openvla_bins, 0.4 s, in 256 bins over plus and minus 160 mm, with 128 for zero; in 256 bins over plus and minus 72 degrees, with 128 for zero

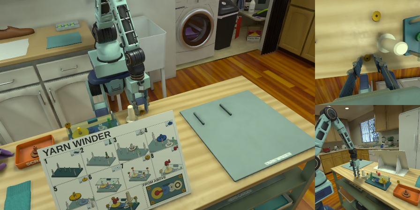R -80 17 1142, 5 79 61, -87 34 -36, 42. Base. Camera 740, -6 -79 -61

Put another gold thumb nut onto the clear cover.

128 132 132 128 128 128 77 128 128 128
